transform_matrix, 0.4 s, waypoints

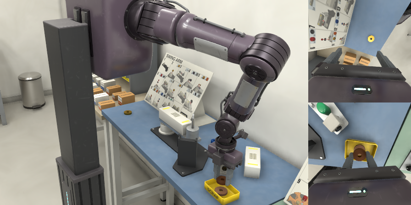R 270 -324 61, 0 0 -100, 11 -99 0, 38. L 416 446 207, 0 0 -100, -99 -17 0, 110. Base. Camera -475 -977 772, 53 75 -40, 82 -58 -1
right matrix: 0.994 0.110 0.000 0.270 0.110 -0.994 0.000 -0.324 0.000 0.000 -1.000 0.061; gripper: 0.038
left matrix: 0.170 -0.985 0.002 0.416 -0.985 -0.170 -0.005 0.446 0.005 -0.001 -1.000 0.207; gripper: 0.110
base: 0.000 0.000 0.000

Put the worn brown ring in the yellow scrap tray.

right matrix: 0.993 0.120 0.000 0.270 0.120 -0.993 0.001 -0.323 0.001 -0.001 -1.000 0.030; gripper: 0.028
left matrix: 0.158 -0.987 0.004 0.417 -0.987 -0.158 0.000 0.447 0.000 -0.004 -1.000 0.206
base: 0.000 0.000 0.001
